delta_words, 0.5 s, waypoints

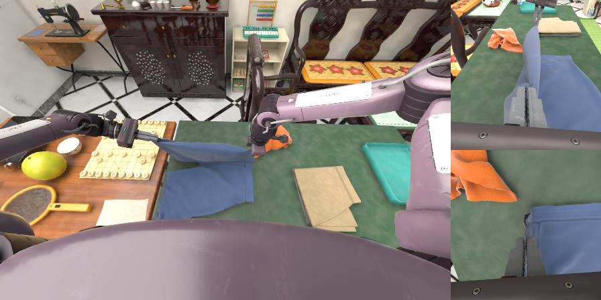R 130 579 364, 1 98 20, -5 20 -98, 3. L -296 509 379, 90 43 6, 2 9 -100, 2. Base. Head 2 58. Camera 1519, 0 85 53, 100 0 0

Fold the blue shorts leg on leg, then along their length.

R left 5 down 5 near 35 tipaway 5 close 2 L up 10 near 60 tipaway 13 cw 7 tipleft 4 close 2 B500501500 E500500
